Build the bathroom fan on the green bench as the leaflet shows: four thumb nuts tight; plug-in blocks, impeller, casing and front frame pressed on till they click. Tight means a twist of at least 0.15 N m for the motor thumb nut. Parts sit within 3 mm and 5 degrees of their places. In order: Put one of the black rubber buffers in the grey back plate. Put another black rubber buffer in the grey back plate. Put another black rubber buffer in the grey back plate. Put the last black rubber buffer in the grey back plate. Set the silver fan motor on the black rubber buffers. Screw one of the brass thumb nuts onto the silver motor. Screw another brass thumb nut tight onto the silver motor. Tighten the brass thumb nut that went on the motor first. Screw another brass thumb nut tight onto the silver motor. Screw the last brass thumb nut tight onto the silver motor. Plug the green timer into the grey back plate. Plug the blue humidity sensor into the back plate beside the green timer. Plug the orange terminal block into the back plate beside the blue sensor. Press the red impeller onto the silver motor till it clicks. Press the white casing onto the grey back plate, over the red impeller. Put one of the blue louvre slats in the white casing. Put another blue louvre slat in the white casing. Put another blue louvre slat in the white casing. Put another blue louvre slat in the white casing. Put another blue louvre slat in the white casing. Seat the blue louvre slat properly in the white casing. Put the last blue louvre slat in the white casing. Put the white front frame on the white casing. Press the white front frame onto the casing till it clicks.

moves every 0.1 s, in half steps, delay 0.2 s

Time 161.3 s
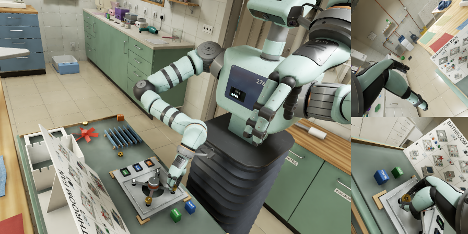C530 R515650390499600501448500415012t514523604i512557606m506538553e478596463 L533534316500600499576501565081t513510603i518411604m503410605e616526329

R501496503499390497500m499499506
R501496503502394496500i500499500m499500505
R498494499499418497500m500500504e501376433
R495492498499448497500m500500502e520396426
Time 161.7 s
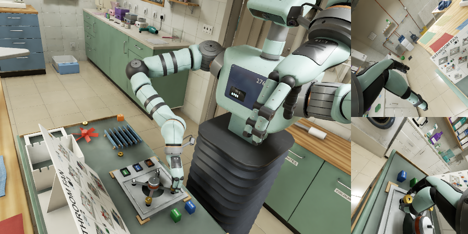C530 R516650391499600501528501404016t513520604i512560605m505536559e470578468 L533534316500600499576501565081t513510603i518411604m503410605e616525329

R496494500501462498500m500500501e525426439
R496494498500466500500
R502496501499466502500m500500501e494538515
R502498505500458500500
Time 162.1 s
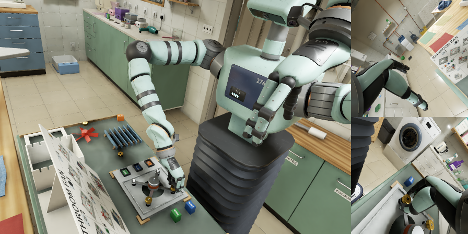C530 R515650390500600500563500422015t513520604i512559605m505536562e472557455 L533534315500600499576501565081t513510603i518411604m503410605e616525329

R500498504500432500500e499580517
R500496504501406498500
R502496501501394498500
R503496499500394500500e542528435
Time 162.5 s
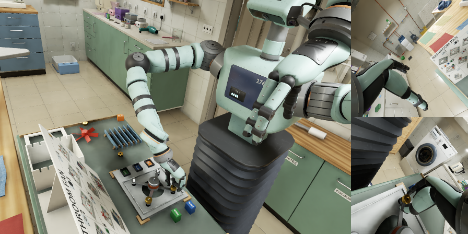C530 R515650391499600500590501456015t513520604i512559605m505536562e471568458 L533534316500600499576501565081t513510603i518411604m503410605e616525329

R504498500500410500500
R504498502502432501500
R501498503501462503500
R498496504499486502500
